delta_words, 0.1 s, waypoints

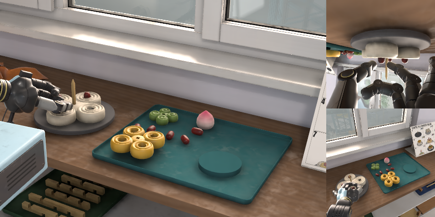R -276 643 1406, 71 42 56, -61 -2 79, 27, tips 0 -23 176, 30 124 157, 0 27 178, -30 -25 119. Camera 716, 1 42 91, 100 -2 0

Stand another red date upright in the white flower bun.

R up 12 near 2 cw 2 tipleft 1 open 1t500501500i500501499m500501500r500500501
